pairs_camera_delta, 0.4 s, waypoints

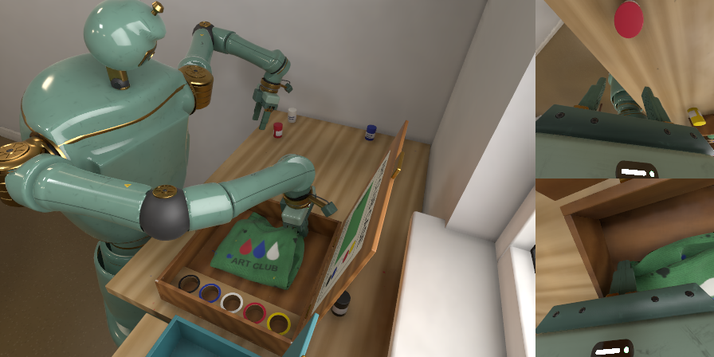R 93 137 861, 17 72 67, -41 67 -62, 0. L -31 -205 1186, -29 81 52, 34 59 -73, 64. Base. Camera 672, 1 -78 -63

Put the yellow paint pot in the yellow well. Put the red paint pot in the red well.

R: position x=-15 y=-65 z=-50 rotation rx=-6.1 ry=+0.8 rz=-2.3 grip=+1 | L: position x=+1 y=+0 z=+0 rotation rx=+0.3 ry=+0.1 rz=-0.5 | base forward=+0 left=+0 turn_left=+0.0
